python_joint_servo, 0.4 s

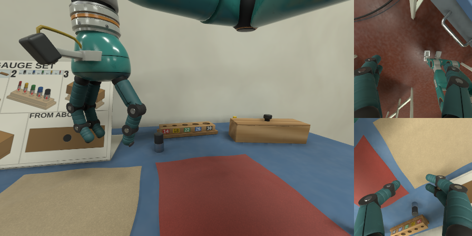R joints 97 63 -73 118 98 -87 50, 406 -146 980, 0 1 -100, 90 43 1, 53, tips 0 -36 145, 12 34 146, -12 34 146. L joints 16 97 -8 133 -89 82 -43, 301 364 916, 0 0 -100, 0 -100 0, 126, tips 0 75 145, 12 -74 147, -12 -74 147. Torso joints 465. Base. Head -46 14. Camera 172 -67 1064, 67 -70 -25, -72 -70 0
right.servo_j([1.696, 1.107, -1.267, 2.054, 1.702, -1.521, 0.875])
right.gripper.move(0.053)
right.move_thumb(0.000, -0.036, 0.145)
right.move_index(0.012, 0.034, 0.146)
right.move_middle(-0.012, 0.034, 0.146)
left.servo_j([0.271, 1.688, -0.132, 2.328, -1.555, 1.426, -0.745])
left.gripper.move(0.126)
left.move_thumb(0.000, 0.075, 0.145)
left.move_index(0.012, -0.074, 0.147)
left.move_middle(-0.012, -0.074, 0.147)
torso.move(0.465)
base.move(0.000, 0.000, 0.000)
head.move(-0.801, 0.251)

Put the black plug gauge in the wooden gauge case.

right.servo_j([1.683, 1.226, -1.284, 2.053, 1.719, -1.503, 1.017])
right.gripper.move(0.054)
right.move_index(0.012, 0.035, 0.146)
right.move_middle(-0.012, 0.035, 0.146)
left.servo_j([0.267, 1.694, -0.125, 2.330, -1.552, 1.423, -0.744])
